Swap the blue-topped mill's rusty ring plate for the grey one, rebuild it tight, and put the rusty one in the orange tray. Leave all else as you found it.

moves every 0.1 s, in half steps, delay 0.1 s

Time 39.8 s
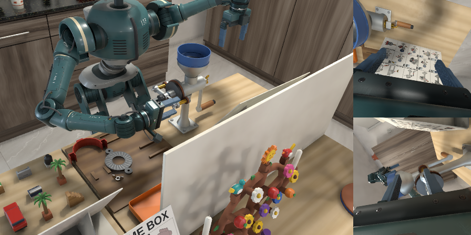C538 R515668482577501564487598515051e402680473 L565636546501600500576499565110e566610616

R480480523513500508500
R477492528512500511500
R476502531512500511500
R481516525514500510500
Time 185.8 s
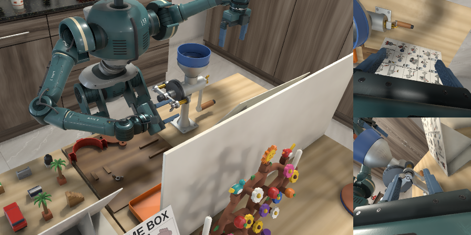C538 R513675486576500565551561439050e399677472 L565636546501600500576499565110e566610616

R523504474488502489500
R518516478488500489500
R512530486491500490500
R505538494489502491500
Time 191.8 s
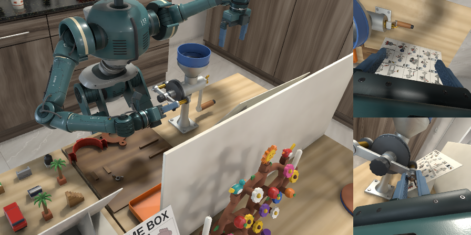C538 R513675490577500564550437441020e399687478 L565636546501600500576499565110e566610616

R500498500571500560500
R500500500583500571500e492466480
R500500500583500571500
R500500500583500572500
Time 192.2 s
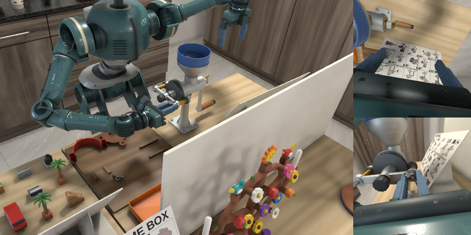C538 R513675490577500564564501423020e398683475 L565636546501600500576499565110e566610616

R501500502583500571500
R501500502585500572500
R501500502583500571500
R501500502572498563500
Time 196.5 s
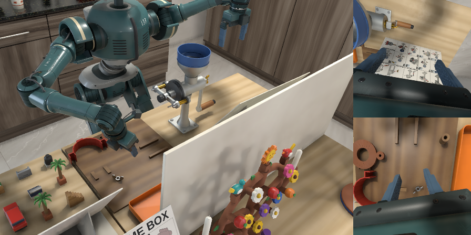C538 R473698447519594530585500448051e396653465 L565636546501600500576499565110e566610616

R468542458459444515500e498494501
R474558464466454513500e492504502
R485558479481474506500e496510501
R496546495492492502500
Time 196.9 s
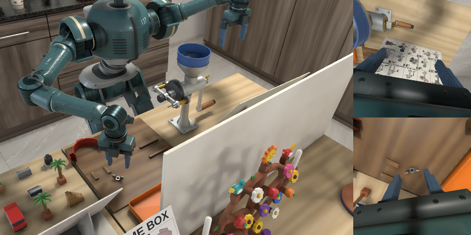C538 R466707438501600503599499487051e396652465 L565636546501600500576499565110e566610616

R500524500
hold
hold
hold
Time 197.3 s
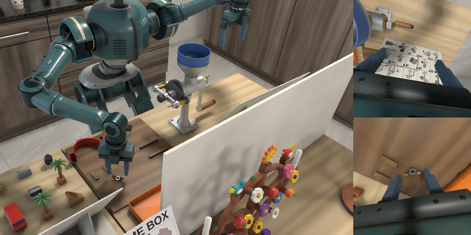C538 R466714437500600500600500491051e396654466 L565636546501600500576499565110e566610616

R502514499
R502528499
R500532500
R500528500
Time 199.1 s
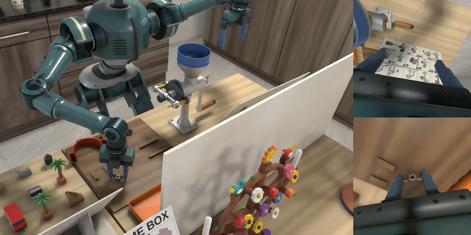C538 R466717437500600500600500490041e397656466 L565636546501600500576499565110e566610616

R507406521504494486500
R515418554512486465500
R525440587518478444500
R528456604523472432500
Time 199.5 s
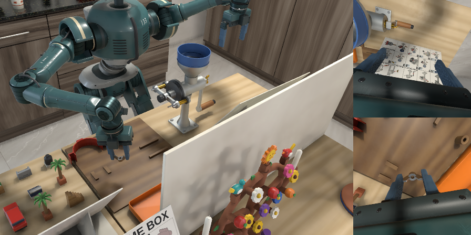C538 R469700446519598506598481498041e390651466 L565636546501600500576499565110e566610616

R530462608524470430500
R528462611524470430500
R526460611524470430500
R525458614525470427500
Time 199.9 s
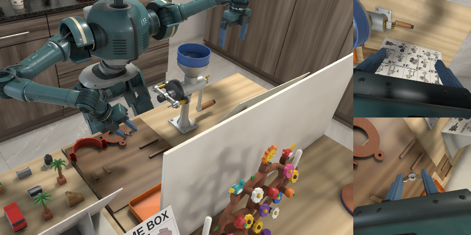C538 R475691469561574530575434510041e371653474 L565636546501600500576499565110e566610616

R520460605523474432500
R514470573516482451500
R509482541510490472500
R505488528507492481500
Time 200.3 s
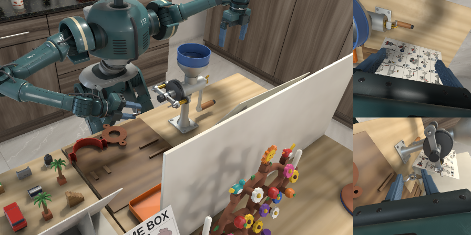C538 R478683488578539549539409509041e363654480 L565636546501600500576499565110e566610616

R505490528507492481500
R505490528507492481500
R505488528505492484500
R505488528505492484500e502530506
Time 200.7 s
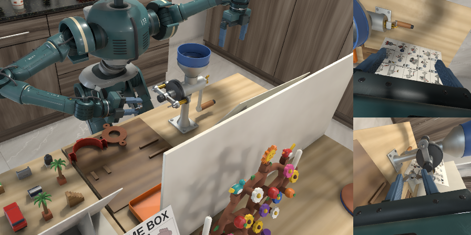C538 R479681493580525555526404507041e363657480 L565636546501600500576499565110e566610616

R506488532507492481500e503562516
R516484552510490472500e515602527
R527478567512488465500e530624537
R531484558507492475500e537600530
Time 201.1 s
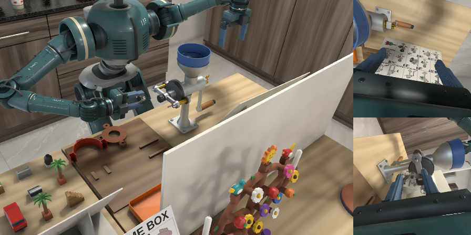C538 R482678503578507562508400502041e364670483 L565636546501600500576499565110e566610616

R528494535501498491500e530558516
R517498516e518526505
hold
R500500500
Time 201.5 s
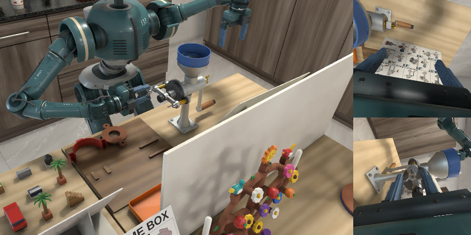C538 R487676510577500564500400500041e371685488 L565636546501600500576499565110e566610616

hold
R501500502
R503498503
R504498507e506512506
R506500506e509518510
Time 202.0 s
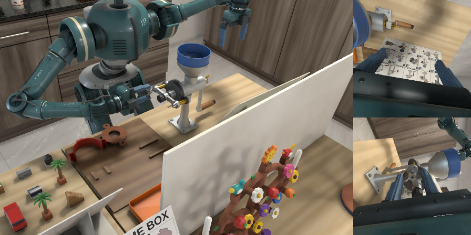C538 R487676511577500564500400500041e371685487 L565636546501600500576499565110e566610616

R506500506e509516508
R508500506e510516505
R508500506e510514505
R508500506e510514505
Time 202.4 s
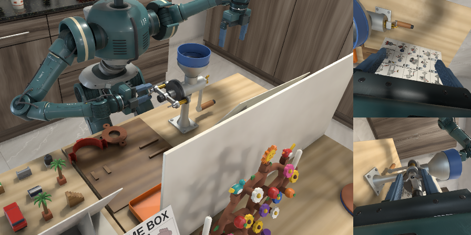C538 R489676512577500564500400500041e373689489 L565636546501600500576499565110e566610616

R508500504e508514506
hold
R502500499
hold
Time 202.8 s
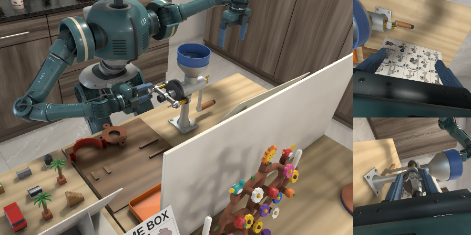C538 R489676513577500564500400500041e374691490 L565636546501600500576499565110e566610616

hold
hold
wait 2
R502500499508502504500
R503498501537502530500
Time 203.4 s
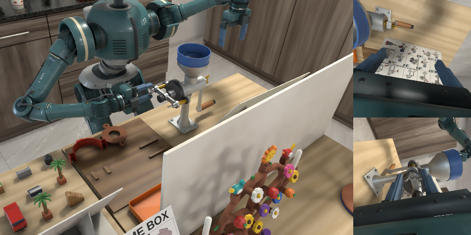C538 R489676513577500564501400500041e374691490 L565636546501600500576499565110e566610616

R503498501571500560500
R503496501585500570500
R503496501588502573500e494458473
R504496501588502573500
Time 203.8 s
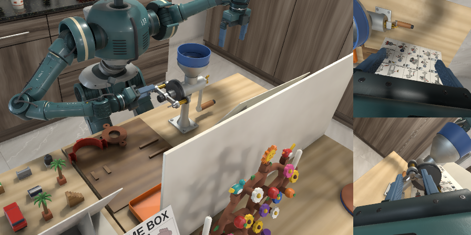C538 R490675513577500564541422452041e373686487 L565636546501600500576499565110e566610616

R504498501590500573500
R504498501590500574500
R505498503588502573500
R505498503588502575500e502464480
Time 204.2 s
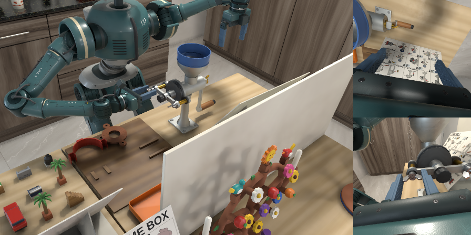C538 R490675512577500564564499423041e373678482 L565636546501600501576499565110e566610616

R505498503586500574500
R505498503586500574500
R505498503582500569500
R503498503550500541500
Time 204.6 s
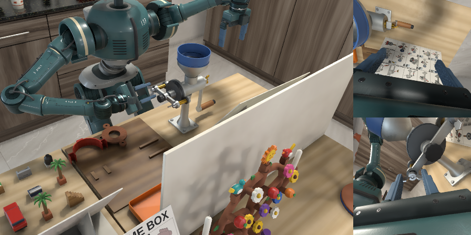C538 R490676512577500564542576450041e373671478 L565636546501600501576499565110e566610616

R504498505517500514500
hold
hold
R501500502500500500500
hold
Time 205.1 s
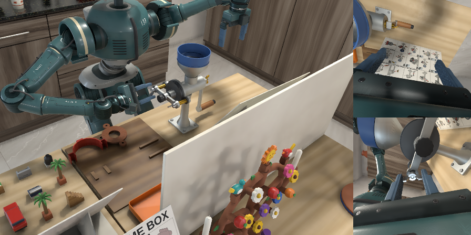C538 R490676512577500564531587462041e373670477 L565636546501600501576499565110e566610616

hold
hold
R501500502500500500514
R501500502500500500509
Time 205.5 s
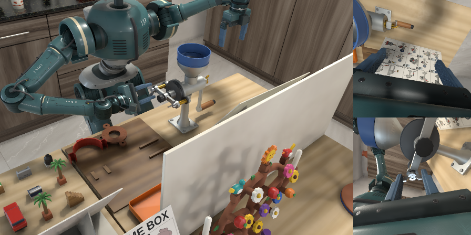C538 R490676512577500564531587462041e373670477 L565636546501600500576499565110e566610616

hold
hold
hold
R494504506499500498500
R483510514
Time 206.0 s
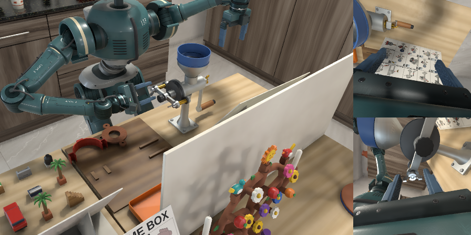C538 R490676512577500564532587462050e373670477 L565636546501600500576499565110e566610616

R477500522
R475482527
R477472528494498495500
R477460526490498488500
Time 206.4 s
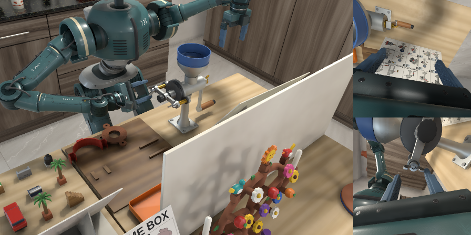C538 R486677516577501563530587461053e369668479 L565636545501600501576499565110e566610616

R490450514489500485500
R508458491487502485500
R515470481488500487500
R518474478488502487500
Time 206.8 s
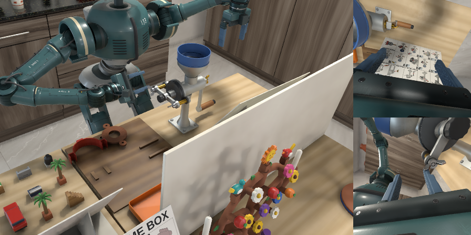C538 R484668519576500565538581455050e366664480 L565636546501600500576499565110e566610616

R521482474488502487500
R523496472488500489500
R519512475489500491500
R516522483488502489500
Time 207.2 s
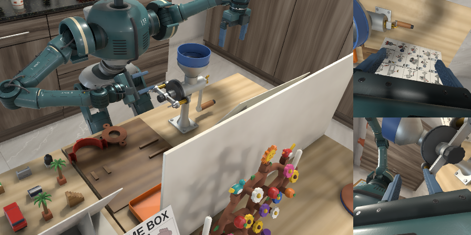C538 R488666514576500565544573448050e370666478 L565636546501600500576499565110e566610616

R508532491486502490500
R500540500487500492500
R491540511489500491500
R481536521489500491500
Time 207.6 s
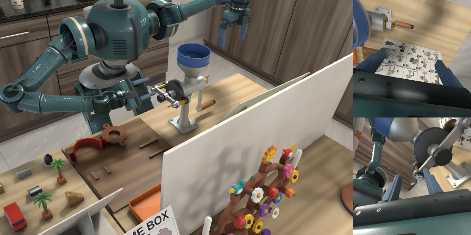C538 R489672513577500564549564441050e372670478 L565636546501600500576499565110e566610616

R475526529489500491500
R474512531489500491500
R477494528488500489500
R482482522488500489500
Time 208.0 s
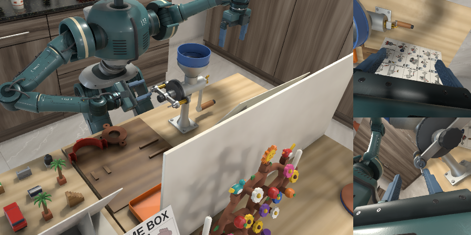C538 R484677518577500564553555436050e367671481 L565636546501600500576499565110e566610616

R488472516489498491500
R495464506489498491500
R506464492488500489500
R514468483488500489500
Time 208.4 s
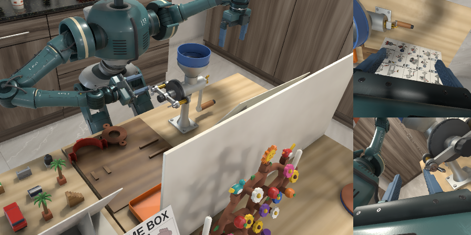C538 R483671521577500564557545431050e365668482 L565636546501600500576499565110e566610616

R518480478488500489500
R521496474489500491500
R519512475489500491500
R517524480488500489500e516516497
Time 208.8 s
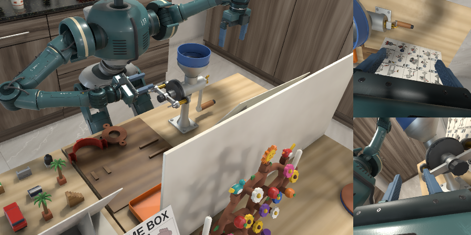C538 R486668516576500565561534428049e368670480 L565636546501600500576499565110e566610616

R510536486488502489500
R503544495489502491500
R495544506489502491500
R488540516489500491500
